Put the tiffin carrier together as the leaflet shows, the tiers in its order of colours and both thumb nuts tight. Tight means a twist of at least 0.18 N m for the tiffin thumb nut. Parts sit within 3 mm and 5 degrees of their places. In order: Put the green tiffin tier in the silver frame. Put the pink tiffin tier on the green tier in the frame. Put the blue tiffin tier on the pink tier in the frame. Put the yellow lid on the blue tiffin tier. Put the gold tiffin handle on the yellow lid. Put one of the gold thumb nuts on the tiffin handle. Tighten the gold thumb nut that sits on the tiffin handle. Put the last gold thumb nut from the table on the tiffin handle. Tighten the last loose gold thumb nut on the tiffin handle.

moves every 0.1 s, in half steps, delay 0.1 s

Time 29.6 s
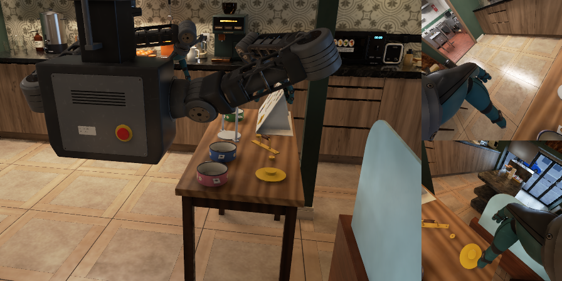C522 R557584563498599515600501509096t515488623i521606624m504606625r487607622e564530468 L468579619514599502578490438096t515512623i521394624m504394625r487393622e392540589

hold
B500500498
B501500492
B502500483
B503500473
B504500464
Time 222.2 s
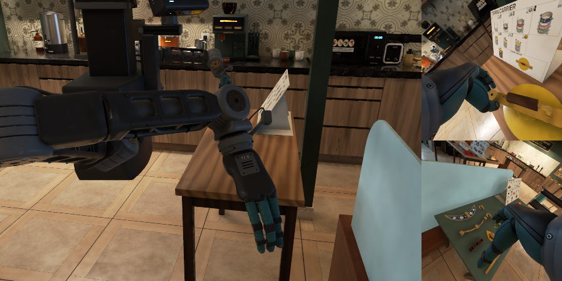C522 R524594388514599505527501404096t515488623i521606624m504606625r487607622e431540364 L520612686500600500475500403032t515477624i524429625m506429625r490460566e426558639

hold
hold
hold
L498504500t500495500i500503500m500504500
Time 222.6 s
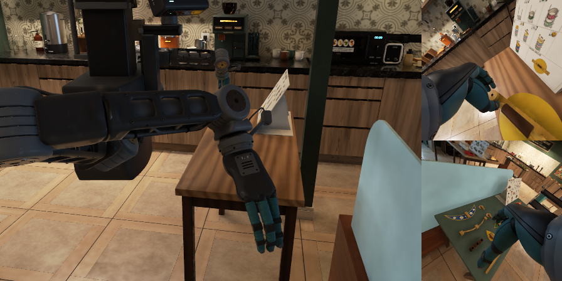C522 R524594388514599505527501404096t515488623i521606624m504606625r487607622e431540364 L520612686500600500490500401033t515477624i524429625m506429625r490460566e428559640

L496510501500504500500t500489500i500510500m500511500
hold
L498504502500506500500t500501500i500504500m500505500
L498502500500508500500t500496499i500499500m500501499
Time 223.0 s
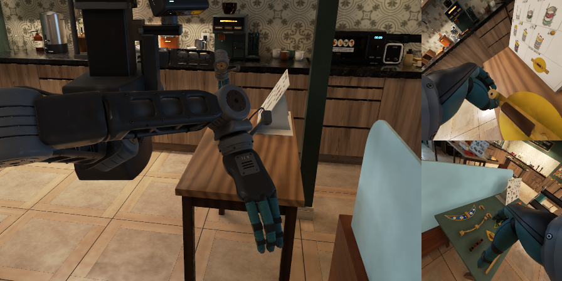C522 R524594388514599505527501404096t515488623i521606624m504606625r487607622e431540364 L519613687500600500487500401022t515473625i524436625m506436626r490460566e427559639

L498502500500516500500t501491497i499501499m500502498r500500499
L498502498500548500500t501486496i499503499m500504498r500500497e467494491
L498502500500582500500t500490498m500504499
L498500500500594500500t500491498m500504499r500500497
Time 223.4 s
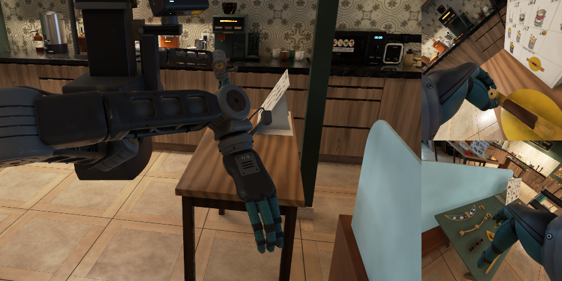C522 R524594388514599505527501404096t515488623i521606624m504606625r487607622e431540364 L519613686500600500465500406021t516471624i523435625m506436625r490460564e421557638

L500500500500588500500t499490498i500506499m500505499r500500497
L500502500500584500500t499489497m500506498
L498502502500582498500i499507498r500500497
L500502502500582498500r500499497
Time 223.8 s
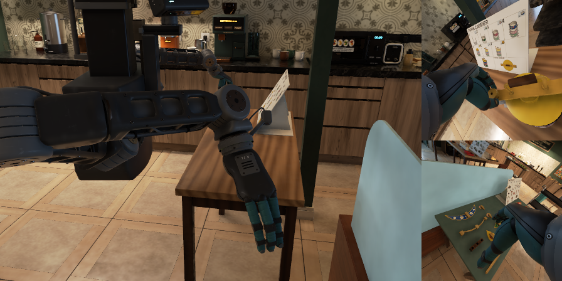C522 R524594388514599505527501404096t515488623i521606624m504606625r487607622e431540364 L519613687500600500417500444020t516471624i524435626m506436625r490460561e416559637

L500500502500584500500
L500500500500590502500r500499498
L500500500500596500500
L500502500500604500500r500499498
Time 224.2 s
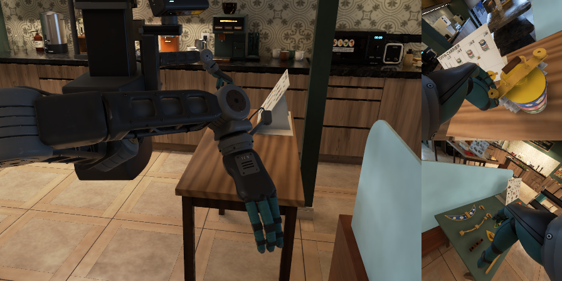C522 R524594388514599505527501404096t515488623i521606624m504606625r487607622e431540364 L519613687500600500400500500020t515471624i523435625m506436625r490458558e423568640

L502502500500604500500
L502502500500574500500
hold
hold
